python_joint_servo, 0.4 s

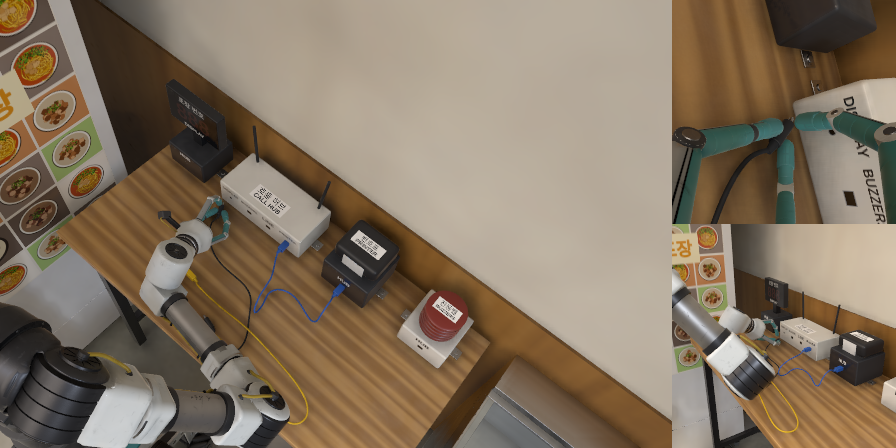R joints 31 37 -75 114 -16 -62 133, 595 -32 17, 81 20 -56, 49 -76 43, 14, tips 0 -8 201, 16 8 199, -12 9 204. Torso joints 367. Base. Camera -18 -569 1335, 48 18 -86, 49 -86 10
arm.servo_j([0.541, 0.651, -1.313, 1.995, -0.276, -1.076, 2.324])
arm.gripper.move(0.014)
arm.move_thumb(0.000, -0.008, 0.201)
arm.move_index(0.016, 0.008, 0.199)
arm.move_middle(-0.012, 0.009, 0.204)
torso.move(0.367)
base.move(0.000, 0.000, 0.000)

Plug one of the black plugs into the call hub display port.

arm.servo_j([0.535, 0.649, -1.313, 1.988, -0.285, -1.069, 2.329])
arm.gripper.move(0.000)
arm.move_thumb(0.000, -0.004, 0.202)
arm.move_index(0.016, 0.008, 0.200)
arm.move_middle(-0.008, 0.005, 0.203)
